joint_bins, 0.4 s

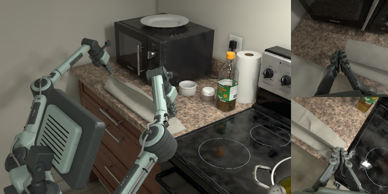R joints 119 -12 -101 47 -76 73 38, 678 204 92, 46 19 -86, 38 -93 -1, 2. L joints 122 57 -115 35 -85 67 4, 673 732 91, 54 30 -79, 49 -87 0, 1. Torso joints 252. Camera -81 -768 804, 48 74 -46, 84 -55 -2

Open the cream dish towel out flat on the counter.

117 124 124 115 125 122 119 10 109 121 131 125 127 98 141 1 128
